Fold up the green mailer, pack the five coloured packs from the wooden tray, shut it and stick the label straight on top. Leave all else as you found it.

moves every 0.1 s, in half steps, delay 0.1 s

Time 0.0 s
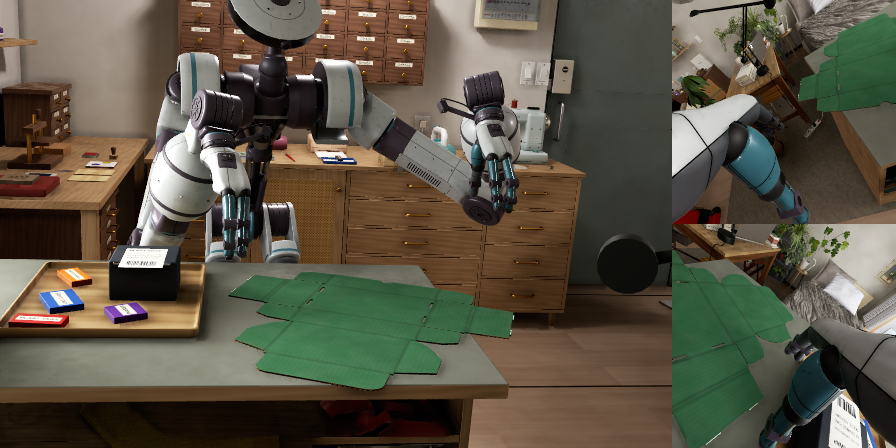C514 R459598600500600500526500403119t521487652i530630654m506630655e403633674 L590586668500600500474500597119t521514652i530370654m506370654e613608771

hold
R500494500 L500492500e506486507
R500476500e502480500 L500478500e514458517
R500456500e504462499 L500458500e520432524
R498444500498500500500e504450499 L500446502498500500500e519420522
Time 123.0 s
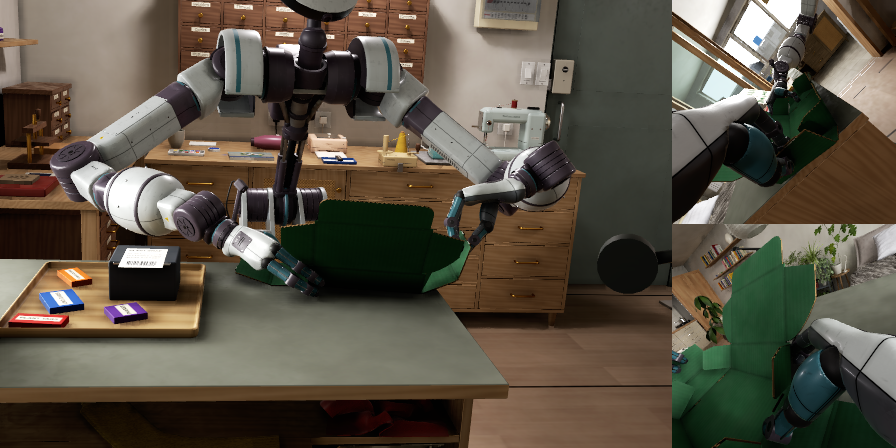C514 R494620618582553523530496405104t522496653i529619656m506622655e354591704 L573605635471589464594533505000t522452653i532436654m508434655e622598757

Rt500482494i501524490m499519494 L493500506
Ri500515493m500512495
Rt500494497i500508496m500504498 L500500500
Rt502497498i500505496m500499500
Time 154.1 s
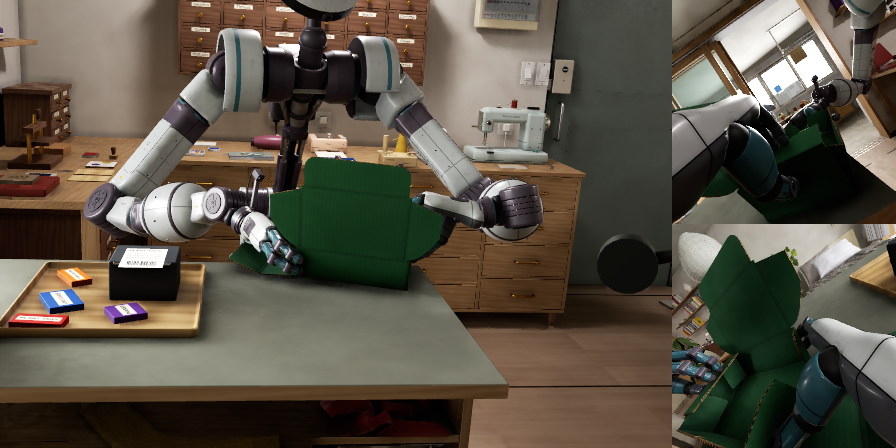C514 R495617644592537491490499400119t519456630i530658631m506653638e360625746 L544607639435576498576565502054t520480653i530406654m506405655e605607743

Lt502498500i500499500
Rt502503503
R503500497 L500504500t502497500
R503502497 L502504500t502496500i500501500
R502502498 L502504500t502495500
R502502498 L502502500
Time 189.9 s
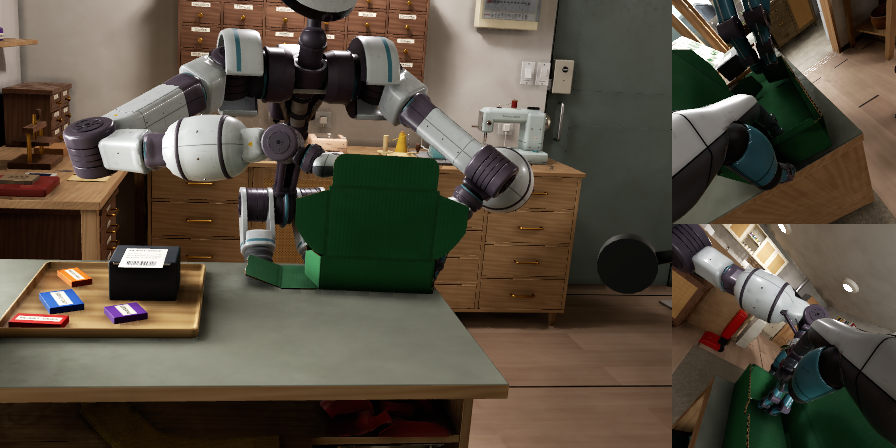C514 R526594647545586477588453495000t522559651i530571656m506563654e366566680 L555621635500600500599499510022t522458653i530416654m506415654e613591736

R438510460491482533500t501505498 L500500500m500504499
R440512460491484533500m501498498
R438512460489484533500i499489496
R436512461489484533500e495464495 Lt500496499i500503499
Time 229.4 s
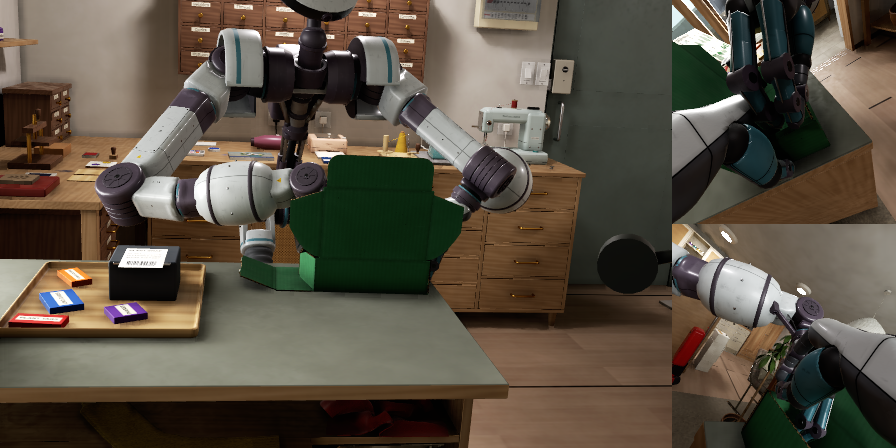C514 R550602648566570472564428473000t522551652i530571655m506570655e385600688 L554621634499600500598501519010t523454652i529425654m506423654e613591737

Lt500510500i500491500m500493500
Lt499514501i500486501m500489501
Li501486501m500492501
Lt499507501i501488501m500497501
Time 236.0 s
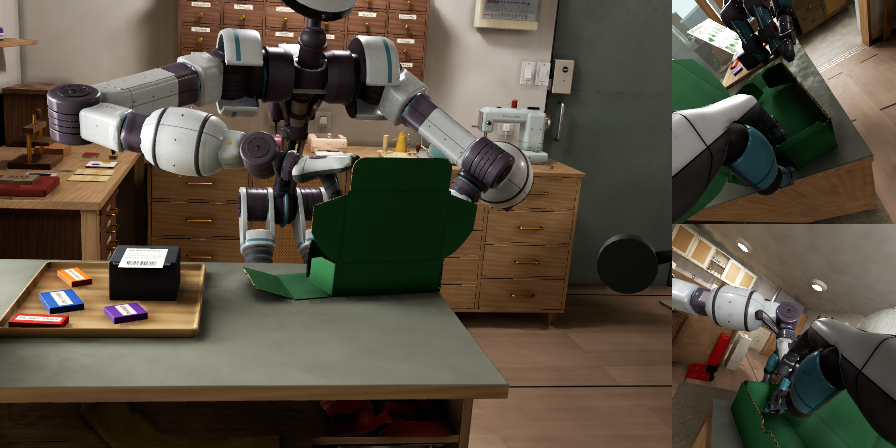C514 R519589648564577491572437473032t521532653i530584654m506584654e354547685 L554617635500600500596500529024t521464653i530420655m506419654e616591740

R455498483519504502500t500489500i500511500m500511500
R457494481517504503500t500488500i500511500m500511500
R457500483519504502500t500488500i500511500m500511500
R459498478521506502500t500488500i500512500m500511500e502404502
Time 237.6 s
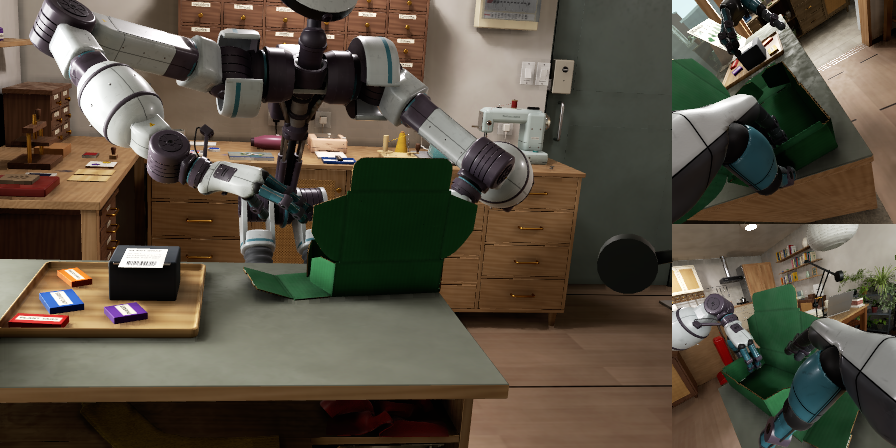C514 R478592631567564537563478425119t521487652i530629654m506630655e350508691 L554617635500600500596500529024t521464653i530420655m506419654e616591740

hold
R500498500500500500500 L500500500
hold
hold
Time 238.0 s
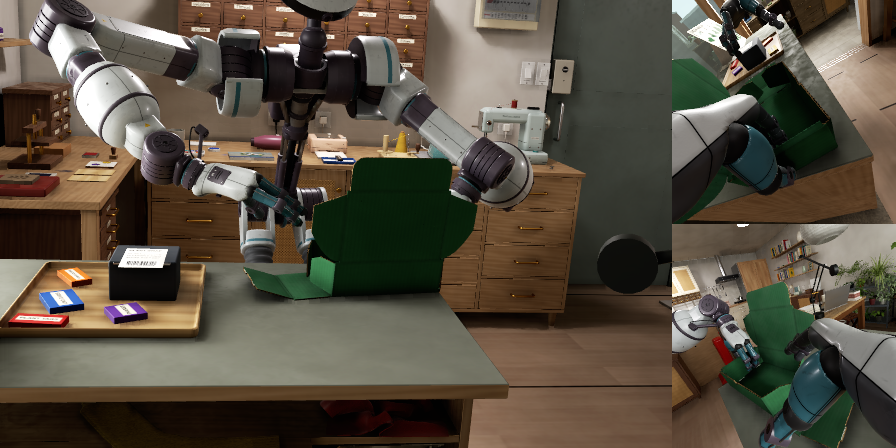C514 R477592630568563538562480424119t521487652i530629654m506630655e350508691 L554618635500600500596500529024t521464653i530420655m506419654e616591740

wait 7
Rt501497500i500503499
Rt501489496i500513494m500507496
Rt500479489i499520488m500516489
Rt500474482i499524482m500525481
Rt500480483i500520481m500519484
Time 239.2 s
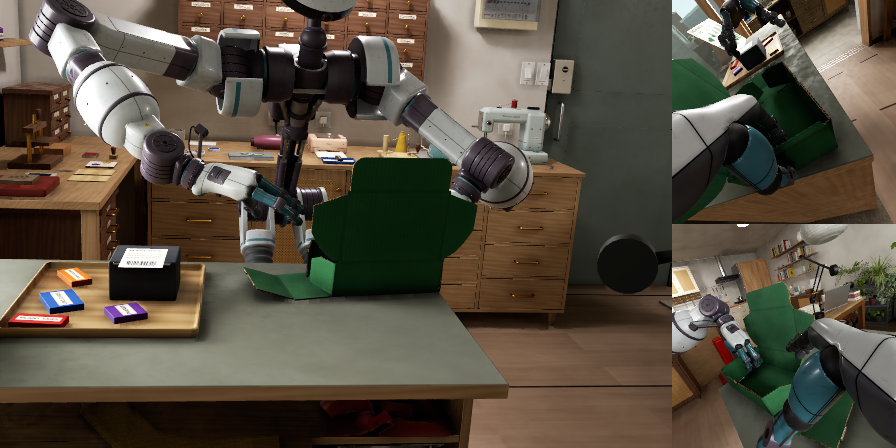C514 R477592630568563538562479424119t522472645i530644647m506641648e350508691 L554618635500600500596500529024t521464653i530420655m506419654e616591740

Rt499489488m500511490
Rt500495494m500507494
Rm500505496
hold
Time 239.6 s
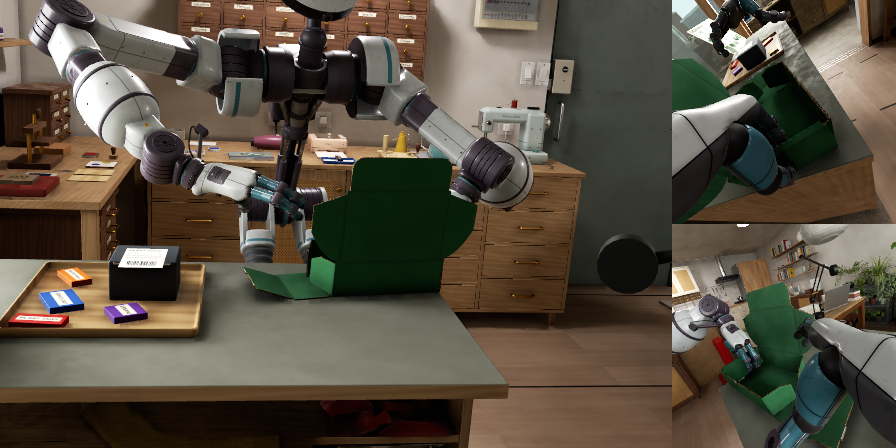C514 R477592630568563538562479424119t521456631i530660631m506658633e350508691 L554618635500600500596500529024t521464653i530420655m506419654e616591740

R503510493504504499500e499518496
R506524482510510498500e498536492
R508544470516516497500e497560488
R510556461519522494500e497574486
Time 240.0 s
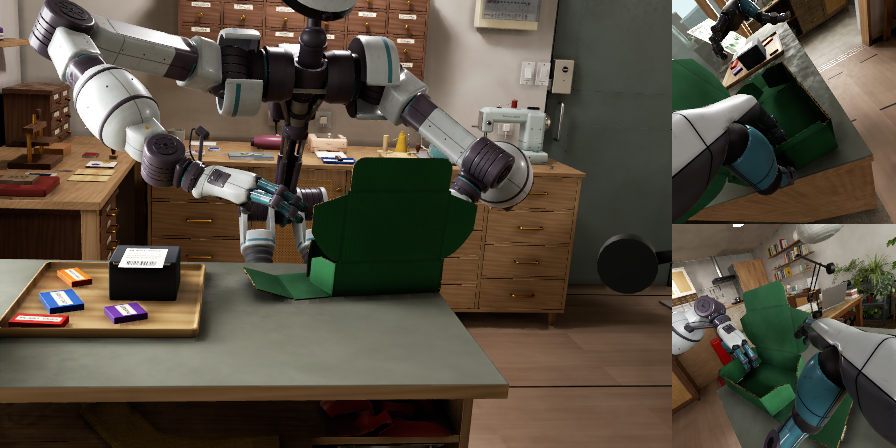C514 R478595628570561538558483421119t521456630i530660630m506660632e350514689 L554617635500600500596500529024t521464653i530420655m506419654e616591740

R511566457523528493500e499584488 Le500504498
R515568458525530493500e505580487
R529566463523526493500
R547564473519524494500
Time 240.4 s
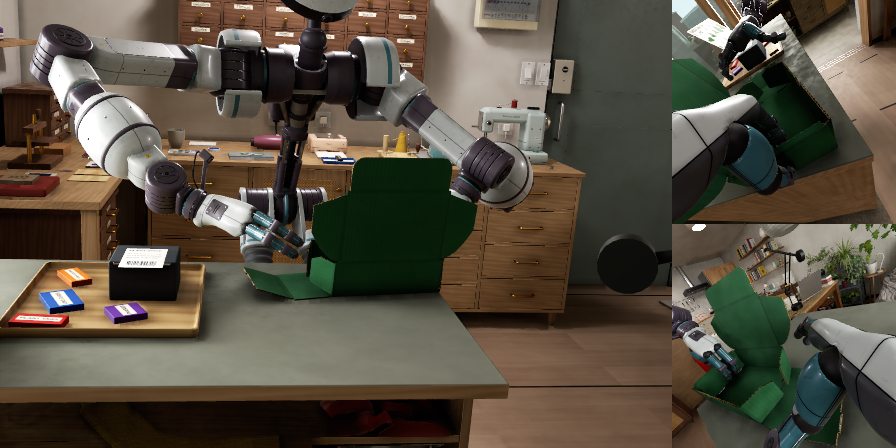C514 R481607619579551534543495410119t521456630i530660630m506660631e352529686 L554617635500600500596500529024t521464653i530420655m506420654e616591740

R563552490511516496500
R569532506
R566514514
R557508518500502500500
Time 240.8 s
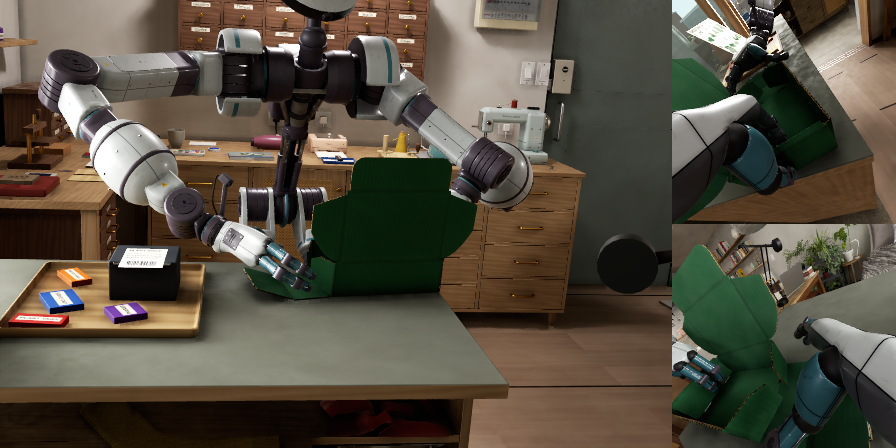C514 R494616617583547531535500406119t521456630i530660630m506660631e358540681 L554618635500600500596500529024t521464653i530420655m506420654e615591740

R547506517
R540504514
R524504509
hold
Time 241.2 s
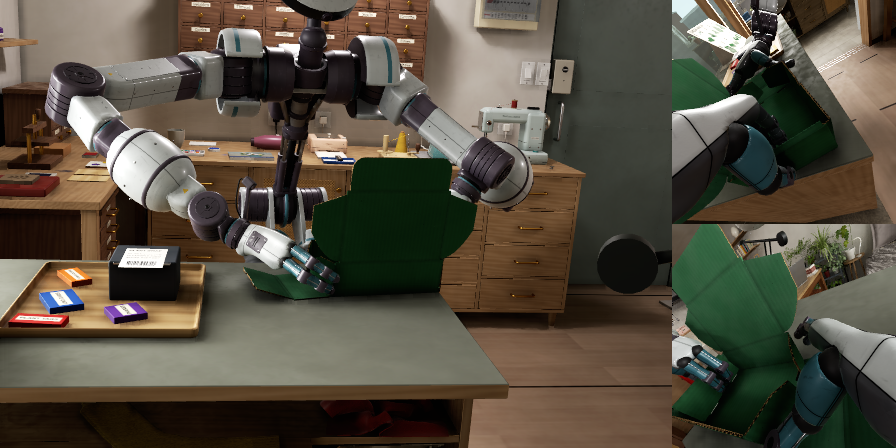C514 R503618621583547531535501406119t521456630i530660630m506660631e360545679 L554618635500600500596500529024t521464653i530420655m506420654e615591740

hold
R500500500
hold
hold
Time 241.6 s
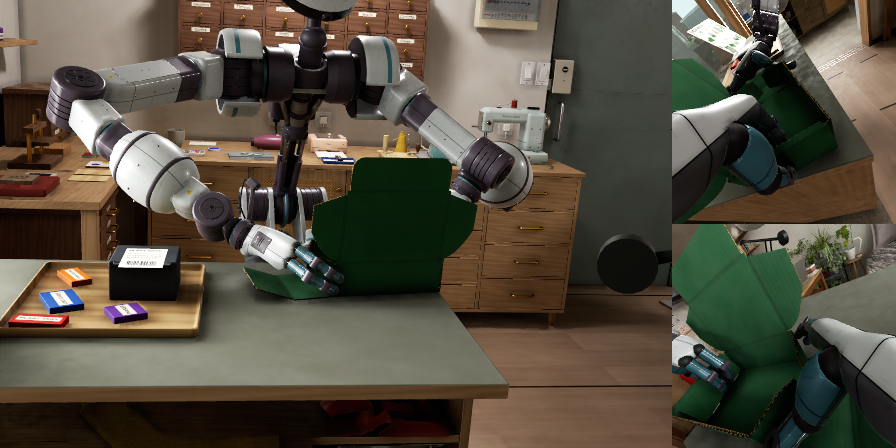C514 R504618621583547531534500406119t521456630i530660630m506660631e360546680 L554617635500600500596500529024t521464653i530420655m506420654e615591740

hold
R502500498
hold
R502500500
hold
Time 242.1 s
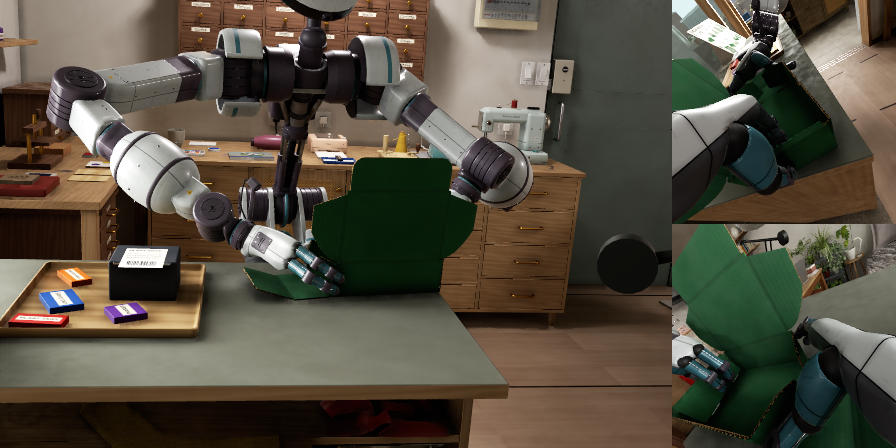C514 R504618621583547531534500406119t521456630i530660630m506660631e361546679 L554618635500600500596500529024t521464653i530420655m506420654e615591740

hold
Rt500503502i500497503m500498503
Rt500506505i500494506m500494506
R502500498t500509509i500491509m500491509
Rt500511509i500489509m500489509
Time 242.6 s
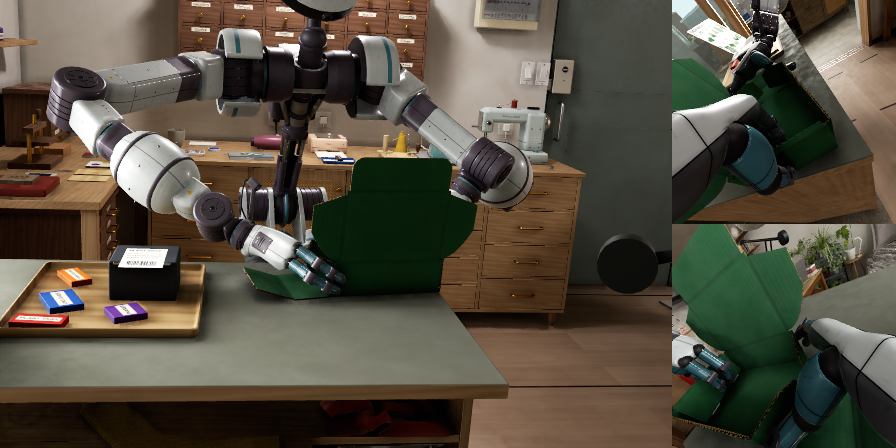C514 R504618620583547531534500406119t521460635i530655636m506655637e361546679 L554618635500600500596500529024t521464653i530420655m506420654e615591740

Rt500505505i500494505m500494505 Lt500499500
Rt500501500i500498501m500497502
Rt500501499i500497501m500500499
Rt500502501i500496502m500499500
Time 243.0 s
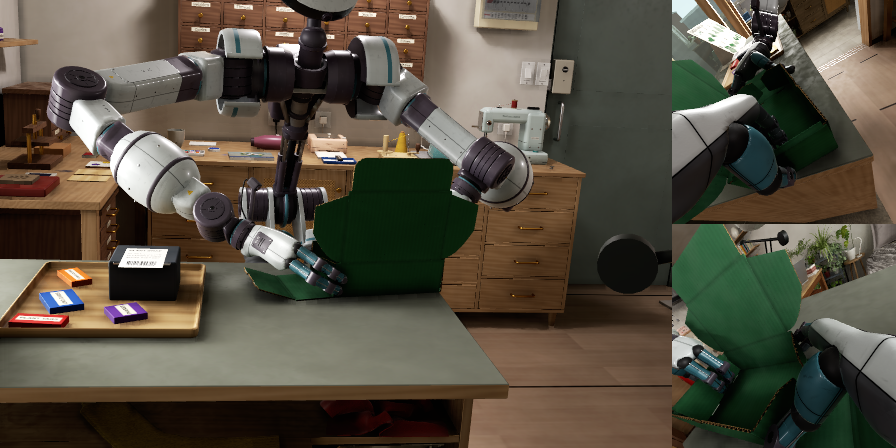C514 R504618620583547530534500406119t521464638i530650640m506649642e361546679 L554617635500600500596500529025t521465653i530420655m506420654e616591740

Rt500504503i500495503
R502500500t500504503
Rt500504502i500496502m500499500
R504502499t500503502i500496502
R504502499
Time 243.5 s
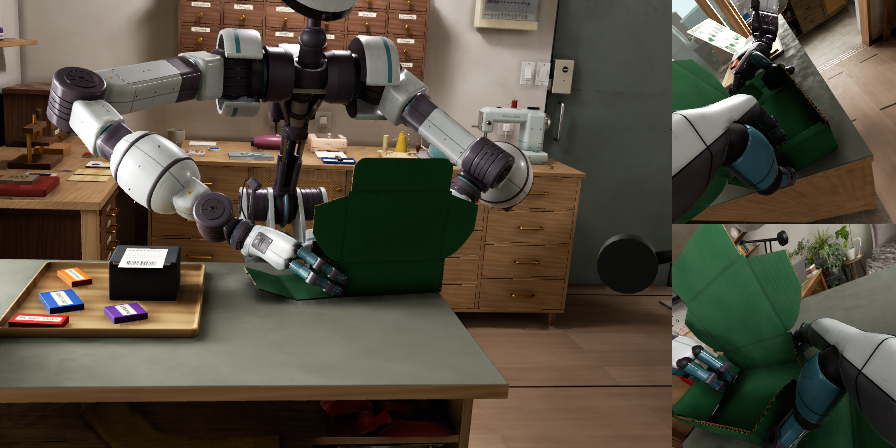C514 R504618620583547530534500406119t521467640i530648641m506647642e361546679 L554617635500600500596500529025t521466653i530420655m506420654e616591740

Rt501502502
hold
Rt500503502i500495503m500498502
Rt500504502i500494503
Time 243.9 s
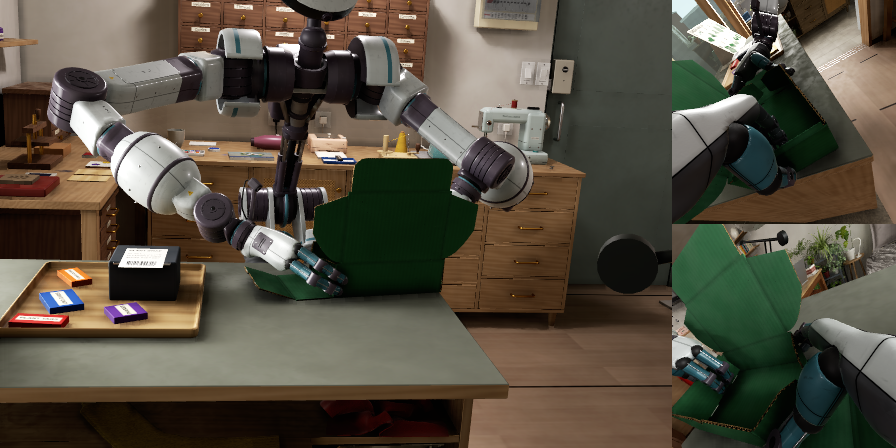C514 R505618620583547530534500406119t521468641i530647641m506647642e361547679 L554617635500600500596500529025t521466653i530420655m506420654e616591740

Rt500505503i500493504m500497502
Rt500507503i500493504m500497502
R500502502t500507503i500493504m500497501
R501502504t501508503i500493503m500497501
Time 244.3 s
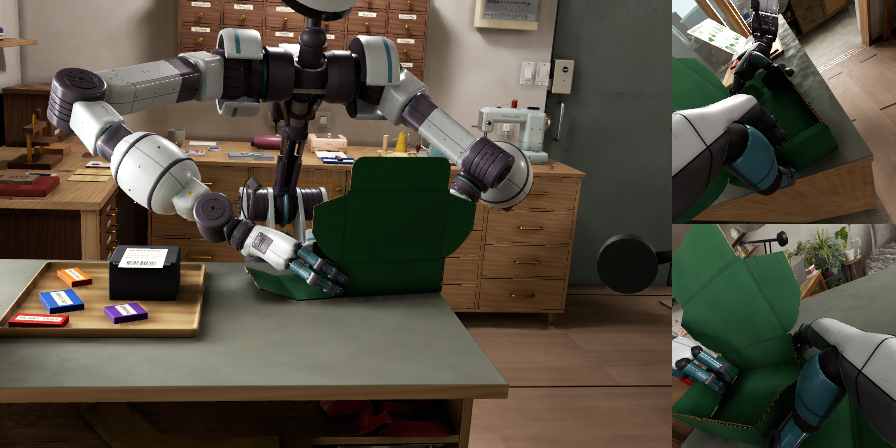C514 R505618620583547530534500406119t521471643i529644644m506644645e361547679 L554617635500600500596500529026t521466653i530420655m506420654e616591740

Rt501508503i500493503m500497501
R501502504t501505502m500497502
R501502504t501501501i500497503m500498502
Rt500499500i500498502m500499502
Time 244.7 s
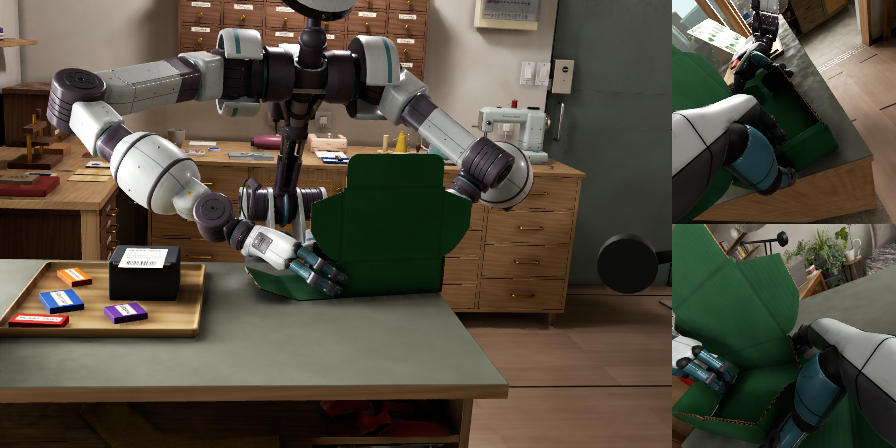C514 R504618620583547530534500406119t521475644i529642645m506642646e360547680 L554617635500600500596500529026t522466653i530420655m506420654e616591740

Rt500498499i500498501m500499501
R503502503t500498498i501499500m500501500
Rt500498498
Rt500498499
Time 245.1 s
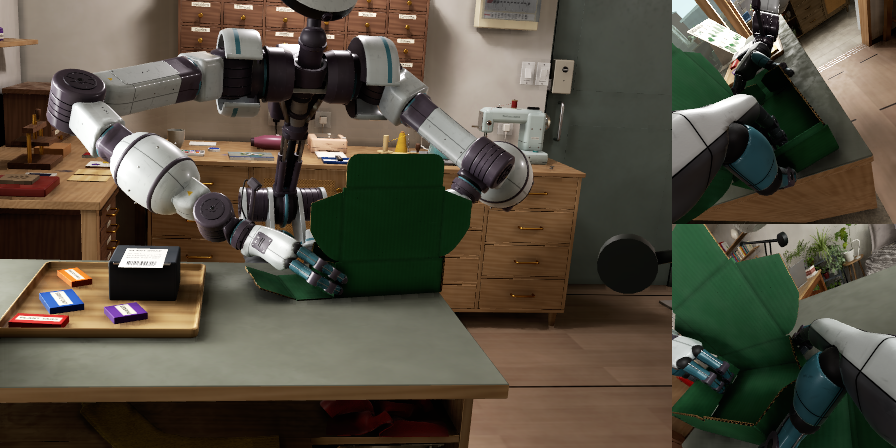C514 R504618620583547530534500406119t521472643i530643645m506643646e360547680 L554617635500600500596500529026t522466653i530420655m506420654e616591740

hold
Ri500499501
hold
hold
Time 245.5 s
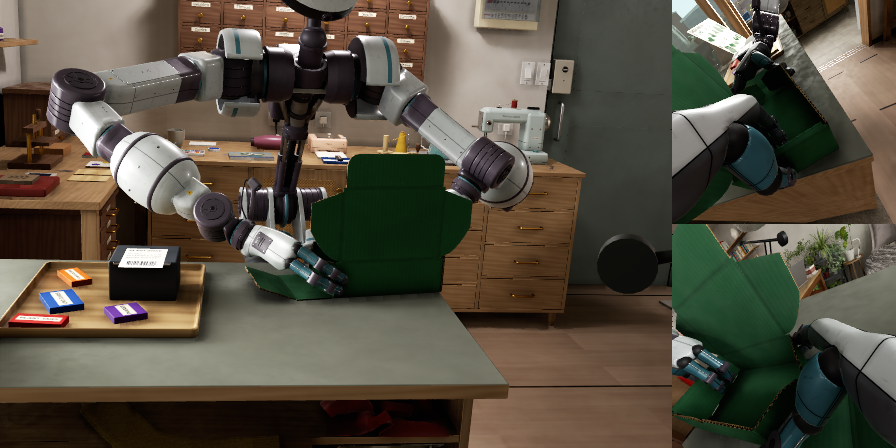C514 R504618620583547530534500406119t521470642i530645644m506643646e360547680 L554617635500600500596500529026t522466653i530420655m506420654e616591740

hold
R500502500m500501499
R500502498
Rt500499500
hold
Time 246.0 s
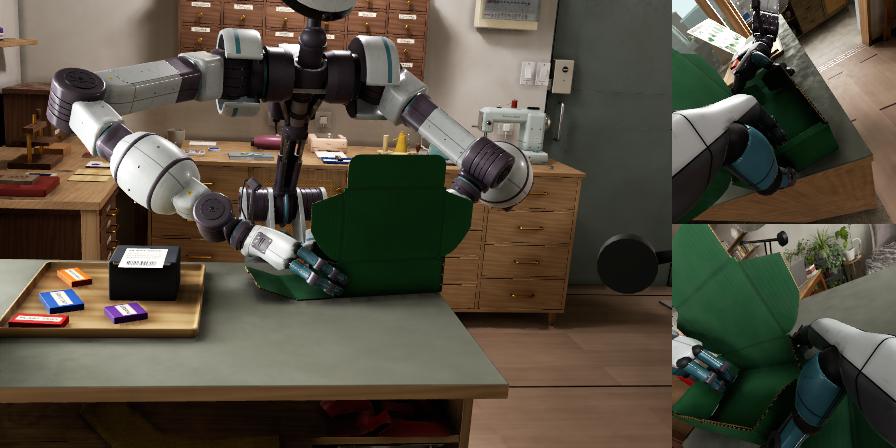C514 R504618620583547530534500406119t521470642i530645644m506644646e361547680 L554617635500600500596500529026t522466653i530420655m506420654e616591740

hold
Lt501489497i500504499m500502499
L502500502t502477494i500512497m500506498
L504502501t503465488i500520494m500510497
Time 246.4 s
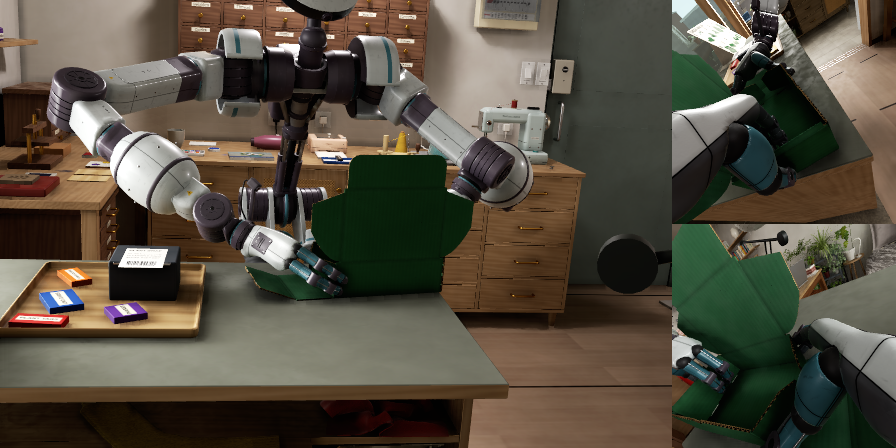C514 R504618620583547530534500406119t521469642i530645644m506644645e361547680 L554618635500600500596500529023t522465653i530421654m506421654e616591740

R502500500 L504500501t503466487i499519493m501509497
L500500502t503471488i499515494m501508497
L500498500t503474489
L498498500t503476491i500514495m500504499
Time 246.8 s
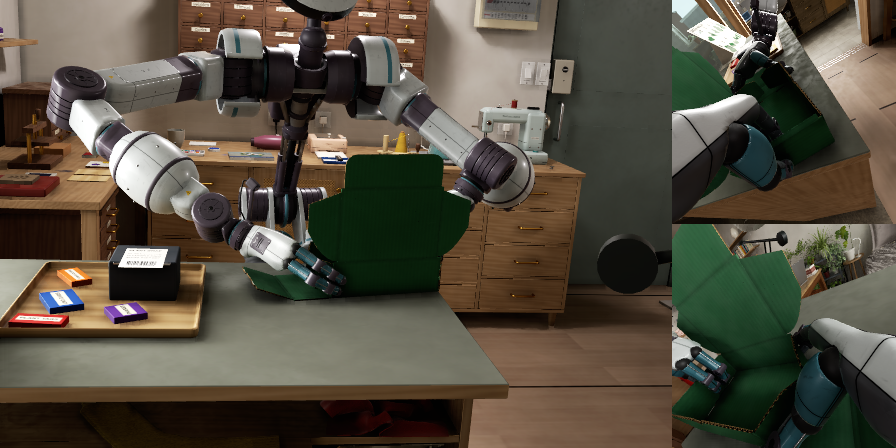C514 R504618620583547530534500406119t520469642i529646644m506644645e361546679 L556618636500600500596500529003t522453651i529429652m507429651e616591741

Lt503479492i500512496
Lt502483493i500510496m500502499
Lt501487496i500507498m500501500
Lt501491497i500505498m500499500
Lt501493498i500503499
Lt501491497i500504499
L500500500t502480492i500511496m500504499
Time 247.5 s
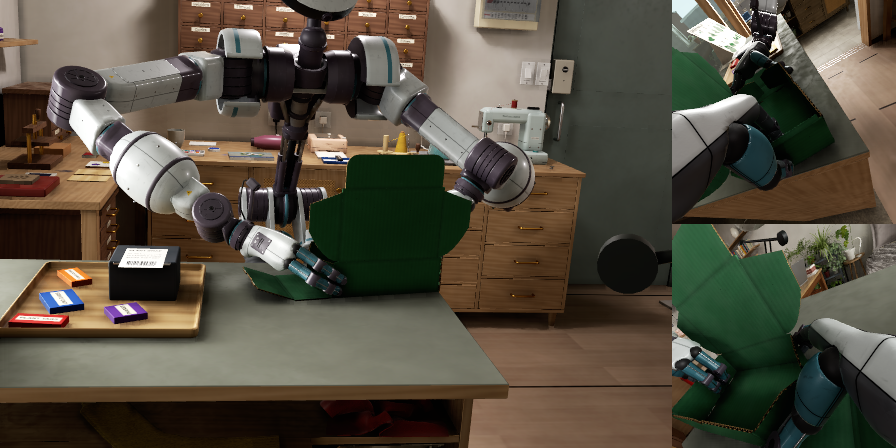C514 R504618620583547531534501406119t521469642i529646644m506644645e361546679 L556618636500600500596500529006t522454652i529428653m506427652e616591741

L502500502t503473488i500516493m500506497
Li500516493m500506498
Lt503472488i500518493m500507497
hold
